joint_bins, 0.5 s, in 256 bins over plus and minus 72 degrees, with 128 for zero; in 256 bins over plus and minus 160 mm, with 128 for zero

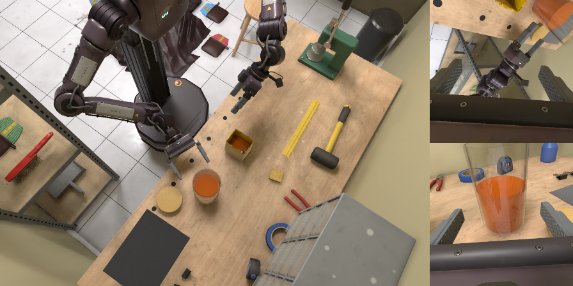R joints -10 60 -38 112 56 -31 43, 518 -390 90, 92 -34 -17, -35 -94 -1, 110. L joints 114 10 -124 80 -16 45 34, 513 -132 225, -20 -64 -74, 46 -73 51, 110. Torso joints 790. Camera 729 -613 1157, -18 31 -93, 81 58 3

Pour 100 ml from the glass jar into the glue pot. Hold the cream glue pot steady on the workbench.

128 128 128 128 128 128 128 255 116 128 119 119 155 124 65 255 128
